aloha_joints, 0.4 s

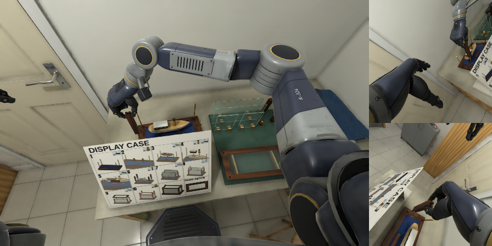R joints 7 87 -88 74 104 -59 -31, 455 131 1095, 0 -2 -100, -6 100 -2, 5, tips 15 33 124, 15 61 125, 7 45 62, -10 43 56, -22 42 51. L joints 93 68 -44 102 99 -95 -26, 381 407 1231, 18 -11 -98, -85 49 -21, 96, tips 15 12 123, 21 -106 124, 4 -106 125, -13 -107 122, -28 -104 102. Torso joints 693. Base. Head -9 56. Camera 103 -8 1541, 54 -8 -83, -15 -99 0
[1.621, 1.187, -0.764, 1.774, 1.729, -1.651, -0.452, 1.00, 0.015, 0.012, 0.123, 0.021, -0.106, 0.124, 0.004, -0.106, 0.125, -0.013, -0.107, 0.122, -0.028, -0.104, 0.102, 0.114, 1.518, -1.529, 1.287, 1.815, -1.036, -0.537, 0.05, 0.015, 0.033, 0.124, 0.015, 0.061, 0.125, 0.007, 0.045, 0.062, -0.010, 0.043, 0.056, -0.022, 0.042, 0.051, 0.693, 0.000, 0.000, 0.000, -0.149, 0.986]

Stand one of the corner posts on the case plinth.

[1.621, 1.187, -0.764, 1.774, 1.729, -1.651, -0.452, 1.00, 0.015, 0.012, 0.123, 0.021, -0.106, 0.124, 0.004, -0.106, 0.125, -0.013, -0.107, 0.122, -0.028, -0.104, 0.102, 0.120, 1.500, -1.530, 1.285, 1.807, -1.017, -0.545, 0.00, 0.015, 0.042, 0.121, 0.016, 0.052, 0.122, 0.007, 0.045, 0.062, -0.011, 0.043, 0.055, -0.022, 0.042, 0.051, 0.693, 0.000, 0.000, 0.000, -0.148, 0.986]
